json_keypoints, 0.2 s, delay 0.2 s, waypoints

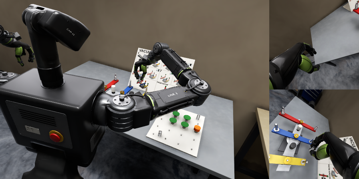R 499 -182 199, -1 0 -100, 45 89 0, 10, tips 15 34 124, 23 58 125, 7 60 125, -10 42 56, -22 42 51. L 328 421 265, 0 0 -100, -100 0 0, 42, tips 15 -19 124, 23 -76 125, 6 -76 125, -10 -40 66, -21 -39 59. Base. Camera -358 -343 660, 83 18 -53, 25 -97 6
{"right": {"points": [499.9, -182.0, 319.0, 492.5, -195.4, 199.0, 506.0, -168.9, 198.9], "thumb": [15.2, 34.4, 123.8], "index": [23.3, 58.0, 125.1], "middle": [6.6, 60.2, 124.8], "ring": [-10.4, 42.3, 55.8], "little": [-22.1, 41.5, 50.7]}, "left": {"points": [328.4, 421.1, 385.1, 297.2, 421.2, 265.1, 359.4, 421.4, 265.1], "thumb": [15.1, -18.6, 124.4], "index": [23.3, -75.8, 125.3], "middle": [6.1, -75.7, 125.2], "ring": [-9.8, -40.2, 65.7], "little": [-21.1, -38.7, 59.3]}, "base": [0.0, 0.0, 0.000]}

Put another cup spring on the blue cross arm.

{"right": {"points": [539.5, -119.9, 324.0, 535.5, -128.9, 204.0, 544.4, -111.0, 204.0], "thumb": [15.9, 42.3, 121.4], "index": [22.9, 54.6, 123.7], "middle": [6.3, 55.6, 122.9], "ring": [-10.7, 42.6, 55.7], "little": [-21.6, 41.5, 50.6]}, "left": {"points": [328.4, 421.9, 385.1, 297.0, 421.6, 265.1, 359.6, 421.0, 265.1], "thumb": [15.0, -18.7, 124.4], "ring": [-9.9, -40.2, 65.9], "little": [-21.6, -38.7, 59.3]}}
